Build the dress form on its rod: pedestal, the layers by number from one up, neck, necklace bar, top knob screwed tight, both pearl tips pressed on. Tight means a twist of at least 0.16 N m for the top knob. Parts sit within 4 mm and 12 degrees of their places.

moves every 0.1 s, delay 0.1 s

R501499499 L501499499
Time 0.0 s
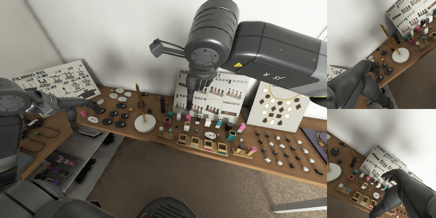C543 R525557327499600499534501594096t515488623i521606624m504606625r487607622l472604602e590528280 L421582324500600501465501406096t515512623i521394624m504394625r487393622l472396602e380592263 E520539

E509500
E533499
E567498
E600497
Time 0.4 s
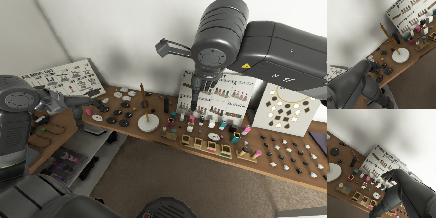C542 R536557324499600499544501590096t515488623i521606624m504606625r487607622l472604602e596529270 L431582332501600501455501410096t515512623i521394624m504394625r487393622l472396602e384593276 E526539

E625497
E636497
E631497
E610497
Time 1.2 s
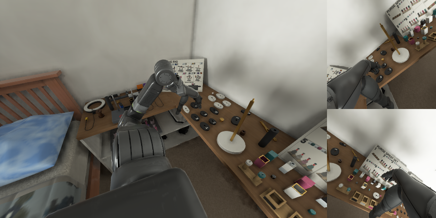C538 R593558270498600500595501531096t515488623i521606624m504606625r487607622l472604602e597530190 L527583351501600500405501470096t515512623i521394624m504394625r487393622l472396602e454594346 E572538

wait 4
Lm500501500
Li498500500m500515500r500508501l500501501
Li496500500m500547485r500538496l502520507
Li495500500m501554465r502563471l505552498
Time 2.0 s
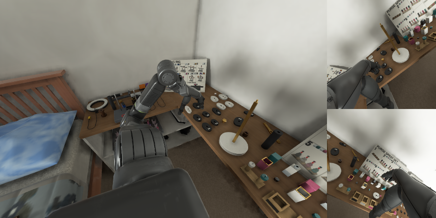C538 R593558270498600500595501531096t515488623i521606624m504606625r487607622l472604602e596530189 L527583351501600500405501470096t515512623i520394624m504405625r487399622l472397603e455594346 E572538

Lm502540454r502552451l507562471
Li498500500m502517465r502525452l505540452
Lr501504474l502512464
Ll500500485
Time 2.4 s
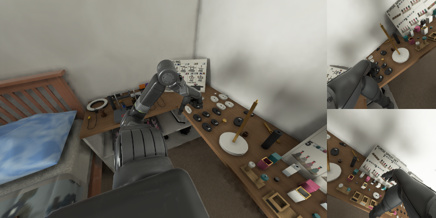C538 R593558270498600500595501531096t515488623i521606624m504606625r487607622l472604602e596530189 L527583351501600500405501470072t515512623i515395624m506456576r490460569l479462565e455594346 E572538

Lm500500499l501500497
R500497499 L500496499r500500499l501500498
R499490499e496484498 L500490499r500500499e502495500
R499482499e492471495 L500482499e503487499
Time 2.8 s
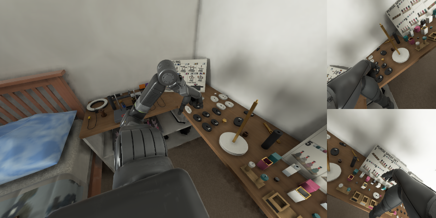C538 R594558270498600500595502531096t515488623i521606624m504606625r487607622l472604602e596529189 L527583351501600500405501470072t515512623i515394624m506457575r490460567l479462561e455594346 E572538

R499473498501500499500e490462494 L499474499l500500499e502479499
R500471498e491464495 L499470498e501475501
R500469498e491464497 L500469498e502473502
R501473499e492468498 L501472499l500499499e500475501
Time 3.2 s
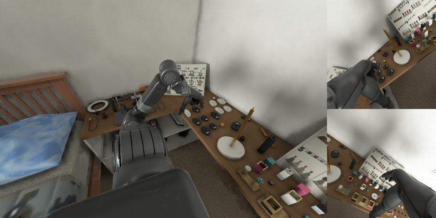C538 R598557271499600501595501531096t515488623i521606624m504606625r487607622l472604602e597525188 L532582352501600500405501470072t515512623i515394624m506457575r490460566l479462561e461594349 E572538

R501476499e493471499 L501475500e500477499
R502477499e494472499 L501476500e500478499
R502479499500500501500e495473499 L501478499e500480498
R501484499e496476499 L501483499e499484495
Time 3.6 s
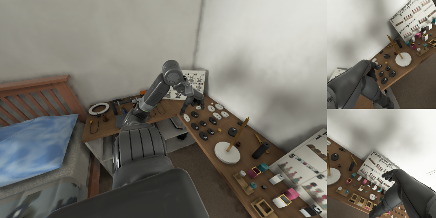C537 R601558272499600501595501531096t515488623i521606624m504606625r487607622l472604602e598523188 L535583353501600500405501470072t515512623i515394624m506457575r490460566l479461560e464595349 E572538

R501491499e498484500 Le499492495
hold
hold
hold
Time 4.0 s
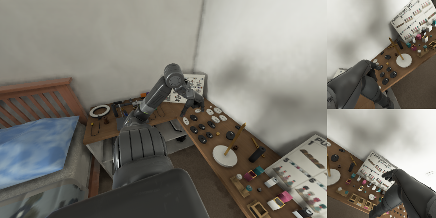C537 R602560272498600501595502531096t515488623i521606624m504606625r487607622l472604602e598523188 L536585353501600500405501470072t515512623i515394624m506457575r490460566l479461560e465597348 E572538

hold
hold
R499511492503499501500 Lt500496501i500504501
R499524485506497502500 Lt500490502i500509502
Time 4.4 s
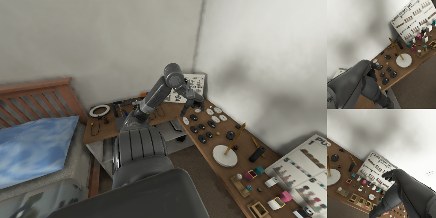C537 R602561272498600502595501531096t515488623i521606624m504606625r487607622l472604602e599524186 L536585353501600500405501470070t515511623i515396624m506457575r490460566l479461560e465596348 E572538

R501540476509495503500 Lt500489501i500511501
R502546472511494504500 Lt500487500i500513500
R501551470511493505500 L501498498t500490500i500511500
R501550470512493505500 Lt500489500i500512500
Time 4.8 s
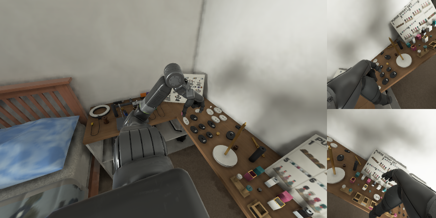C537 R602578263493599515592501539096t515488623i521606624m504606625r487607622l472604602e603538169 L536585353501600500404501470047t515496625i515412625m506457575r490460566l479461560e465596349 E572538

R500550471512494506500 Lt500495500i500505500
R500551470511494506500 Lt500496500i500505500
R500551470511493506500 Lt500497500
R501553469511493506500 Lt500497500
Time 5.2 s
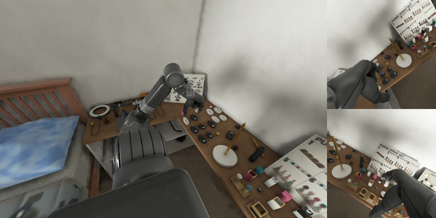C537 R601601250482593531588501548096t515488623i521606624m504606625r487607622l472604602e599556147 L536585354501600500405501470036t515489625i515420626m506457575r490460566l479461560e465596349 E572538

R500552469511494506500 Lt500501500
R500553470511494507500 Lt500493499i500509499m500500499r500500499l500500499
R499552472511494507500e471521461 Lt500499500i499500500l501500500
R500548474510494506500e476513471 Lt500494500i500504500
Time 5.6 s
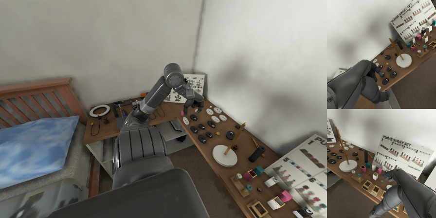C537 R601620241472587540583502555096t515488623i521606624m504606625r487607622l472604602e588568129 L536584354501600500405501470030t515485624i515425625m506456574r490460566l479461559e465596349 E572538

R500538479508495505500 Lt500501500i500495500
R501527485506497504500 Li500497500m500500501
R501513493
R501505497501500501500
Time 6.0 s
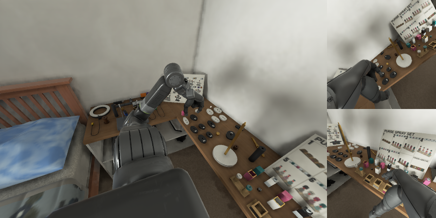C537 R600631235465582546581501559096t515488623i521606624m504606625r487607622l472604602e583571124 L536584354501600500404501470032t515486624i515420625m506457574r490460566l479461560e465596349 E572538

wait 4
R500499500 L501499499
hold
hold
L501499499
hold
hold
B500501503
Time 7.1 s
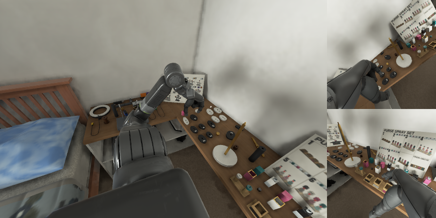C537 R600631235465582546581501559096t515488623i521606624m504606625r487607622l472604602e583571124 L536584353501600500404501470033t515486624i515420625m506457575r490460566l479461560e465596349 E572538

B502506513
L500499500 B504512527
B506519541
B507524553
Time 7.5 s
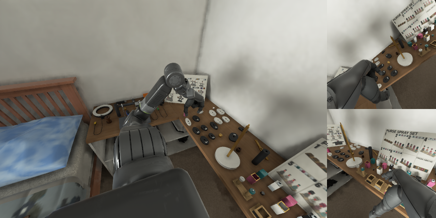C537 R600631235465581547581501559096t515488623i521606624m504606625r487607622l472604602e585571127 L536584354501600501405501470033t515486624i515420625m506457575r490460566l479461560e463596351 E572538

B508529563
B508533571
R500499500 B509535576
B509535578
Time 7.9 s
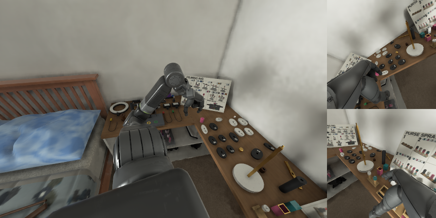C537 R600631235465581546581501559096t515488623i521606624m504606625r487607622l472604602e585571128 L536584354501600500405501470033t515486624i515420625m506457575r490460566l479461560e461596350 E572538

B509534576
B509533572
B508529563
B507525554
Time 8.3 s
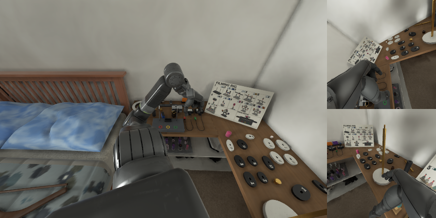C537 R600631235465582546581501559096t515488623i521606624m504606625r487607622l472604602e585571126 L536584353501600500404501470033t515486624i515420625m506457575r490460566l479461560e462596349 E572538

B505519543
B504513529
B502507515
hold
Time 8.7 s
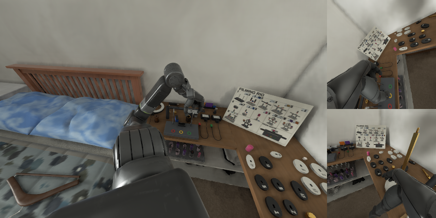C537 R600631234465582546581501559096t515488623i521606624m504606625r487607622l472604602e583570123 L536584353501600500404501470033t515486624i515420625m506457575r490460566l479461560e465596348 E572538

hold
hold
hold
hold
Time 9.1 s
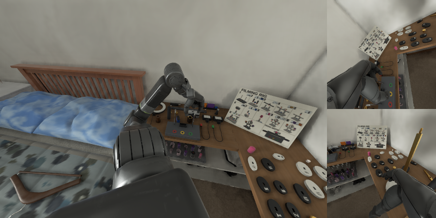C537 R600631235465581546581501559096t515488623i521606624m504606625r487607622l472604602e583571124 L536584354501600500404501470033t515486624i515420625m506457575r490460566l479461560e465596349 E572538

E496500
E479501
E449503
E414505
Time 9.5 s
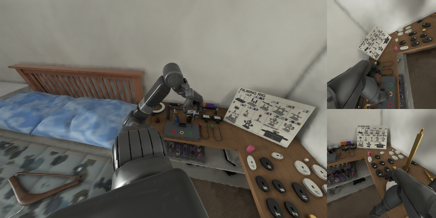C538 R600631242462582543576501565096t515488623i521606624m504606625r487607622l472604602e590571130 L527584356501600500407501463033t515486624i515420625m506457575r490460566l479461560e456596346 E568538

R501500499 L501499499 E383507
E364509
E359509
E368509
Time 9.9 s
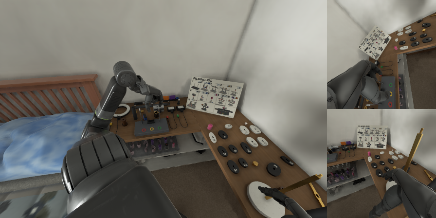C539 R584631284447582523541501591096t515488623i521606624m504606625r487607622l472604602e624570178 L470583355501600501432501427033t515486624i515420625m506457575r490460566l479461560e410595316 E542540

E393507
E428504
hold
hold
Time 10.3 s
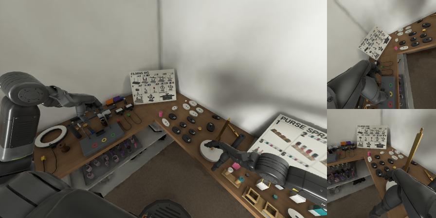C541 R553630314442582498498501600096t515488623i521606624m504606625r487607622l472604602e634569236 L419583329500600501469501405033t515486624i515420625m506457575r490460566l479461560e382595269 E517541

hold
hold
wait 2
L499500500
L488507499499497498500e500505486
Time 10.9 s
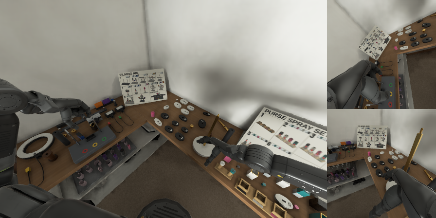C541 R550630316442582496494501600096t515488623i521606624m504606625r487607622l472604602e634569240 L416583327500600501473501404033t515486624i515420625m506457575r490460566l479461560e381595265 E515542

L475515498499493496500e500508470
L461524497499490493500e500508456
L452529497499488492500e504512456
L447531496499487492500e510517464
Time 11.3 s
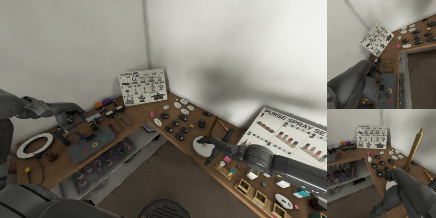C541 R550630316442581496494501600096t515488623i521606624m504606625r487607622l472604602e634569240 L405590326507600500482501402033t515486624i515420625m506457575r490460566l479461560e381599250 E515541

L447530496499486492500e515519474
L449530496500486492500
L450532496500487492500
L450533497500487492500
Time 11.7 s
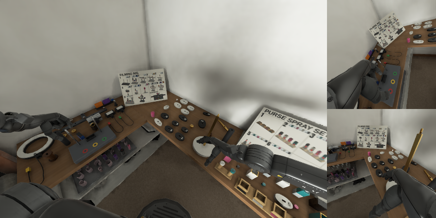C541 R550630316442582496494501600096t515488623i521606624m504606625r487607622l472604602e634569240 L382604324521598502503501400033t515486624i515420625m506457575r490460566l479461560e387606242 E515541

L449532498501487492500
L450531497501487492500
L450531496502486492500
L450531495502486492500
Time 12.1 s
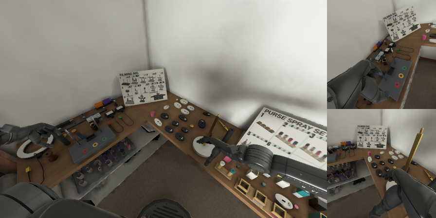C541 R550630316442582496494501600096t515488623i521606624m504606625r487607622l472604602e634569240 L364616323531595507519501402033t515486624i515420625m506457575r490460566l479461560e390608240 E515542

L450531495503487493500
L449530496503487493500
L449529497503487493500
L451528497503486493500
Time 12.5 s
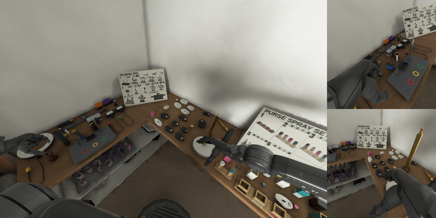C541 R551630316442582496495501600096t515488623i521606624m504606625r487607622l472604602e634569240 L341630320541590518539501408033t515486624i515420625m506457575r490460566l479461560e388607244 E515542

L454527497504487494500
L461522498504489495500
L471515500503492497500
L484507501501495499500
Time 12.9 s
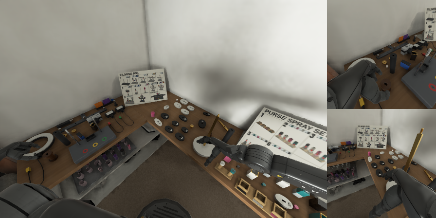C541 R551630316442582496494501600096t515488623i521606624m504606625r487607622l472604602e634569240 L327640319545585528551501414033t515486624i515420625m506457575r490460566l479461560e384602251 E515542

L494501501
L500498501
hold
hold
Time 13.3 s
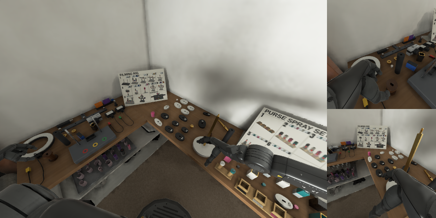C541 R551630316442582496494501600096t515488623i521606624m504606625r487607622l472604602e634569240 L324641319544585530554502416033t515486624i515420625m506457575r490460566l479461560e384602252 E515542

hold
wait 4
L504501502499505501500
L508504505499510502500
L512506507498514504500
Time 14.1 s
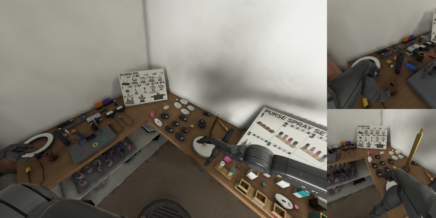C541 R551630316442582496494501600096t515488623i521606624m504606625r487607622l472604602e634569240 L325642320544586526548502413033t515486624i515420625m506457575r490460566l479461560e383600253 E515542

L514509508497517505500
L514511508498518506500
L512514508498517505500
L508518505499511503500
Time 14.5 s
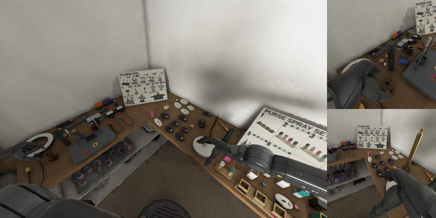C541 R551630316442582496494501600096t515488623i521606624m504606625r487607622l472604602e634569240 L330647322543589513527501404033t515486624i515420625m506457575r490460566l479461560e382598259 E515542

L504518503
L503513501
hold
hold
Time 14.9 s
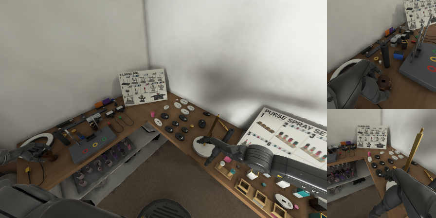C541 R551630316442582496494501600096t515488623i521606624m504606625r487607622l472604602e634569240 L331652323543590511523501403033t515486624i515420625m506457575r490460566l479461560e381596262 E515542

hold
L501499500t500495500i500505500
hold
Lt500495500i500505500
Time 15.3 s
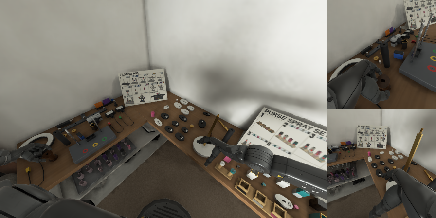C541 R551630316442582496495501600096t515488623i521606624m504606625r487607622l472604602e634569240 L331652323543590511523501403028t515483624i515424625m506457575r490460566l479461560e381597262 E515542

Lt500496500i500505500
Lt499500500i500501500
Lt500494499i501507499m500500499l500500499
Lt501486497i502514497m500500497r500500497l500500498
Lt502480495i502520495l500500497
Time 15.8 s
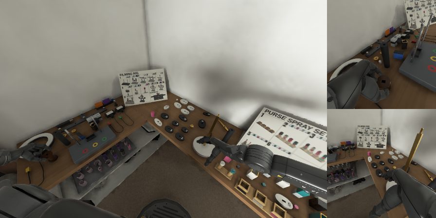C541 R551630316442582496494501600096t515488623i521606624m504606625r487607622l472604602e634569240 L331652323543590511523501403025t515481624i515426625m506457574r490460565l479461559e381597262 E515542

R508497498500501500500 Lt502481496m500500497r500500497
R520493494500502500500 Lt502480496i502520495m500500497r500500497l501500497
R536488493500503500500 Lm500500497r500500497
R548484495500504500500 Lm500500497r500500497l501499498
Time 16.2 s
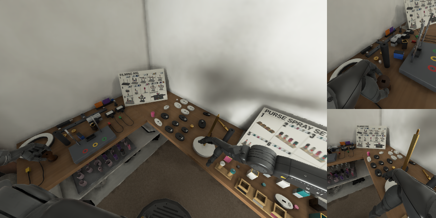C541 R555628314442582497496501600096t515488623i521606624m504606625r487607622l472604602e637566234 L331652323543590511523501403023t515480624i515427625m506456570r490460561l479461555e382597261 E515542

R552482504500505500500 Lm500500497r500499497l500500498
R548483517500505501500
R543486531500505501500 L503492500m500500497r500499498l500500498
R539488541499504500500 L506481499
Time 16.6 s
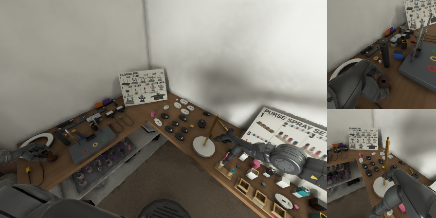C541 R574622318442581501503501600096t515488623i521606624m504606625r487607622l472604602e638559228 L331652323543590511523502403023t515480624i515427625m506456566r490460558l479461553e381597261 E515542

R535490544499504500500 L516471496500501500500
R534491543500504500500 L528466493500502500500m500499498r499499499l500499499
R531493537500504500500 L539466492500502500500
R525495529 L546466495500502500500
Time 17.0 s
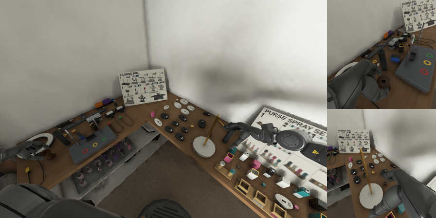C541 R588618334442581504508501600096t515488623i521606624m504606625r487607622l472604602e637560236 L338641321542590511521502402023t515479624i515427625m506456564r490459557l479460552e386605250 E515542

R517497519500502500500 L552467499r500498499l500499499
R508499509 L554470502500502499500
L555473503500502499500
L556474505500503499500
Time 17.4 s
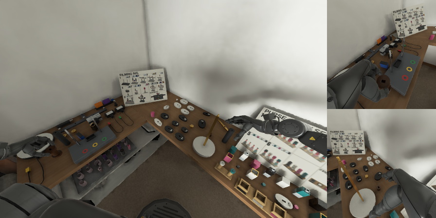C541 R593617341442581505510502599096t515488623i521606624m504606625r487607622l472604602e635561240 L360628320542590510519502402024t515479624i515427625m506455563r490457556l478458551e394613242 E515542

L556475507
L556478508500502499500
R501500501 L556479509500502499500
L556480511500502499500
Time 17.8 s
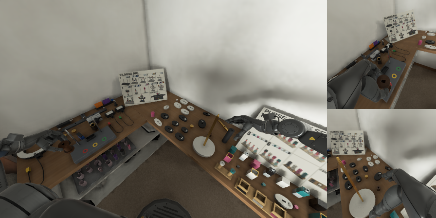C541 R593617341442581505511502599096t515488623i521606624m504606625r487607622l472604602e635561240 L380620322542590509517502401024t515479624i515427625m506455563r490457556l478458551e399617240 E515542

L555480511500502499500
L556481511500502499500
L557482511500502499500
L557483512500502499500
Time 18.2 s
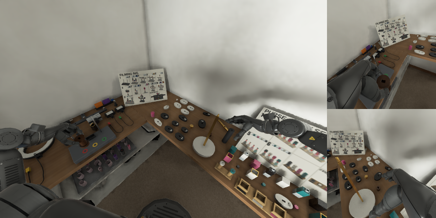C541 R593617341442581505511502599096t515488623i521606624m504606625r487607622l472604602e635561240 L402612326542590508515501401024t515479624i515427625m506455563r490457556l478458551e401619243 E515542

L557483513500502499500
L555482514500502500500
L555482513500502500500
L556483512
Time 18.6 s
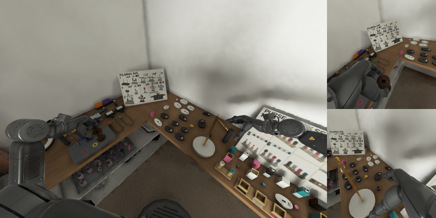C541 R593617341442581505511502599096t515488623i521606624m504606625r487607622l472604602e635561240 L427605332543590506512501401024t515479624i515427625m506455563r490457556l478458551e400618253 E515542

L556484511500502499500
L556485511
L556484511501502499500e500488546
Re500497500 L555485511e498482548
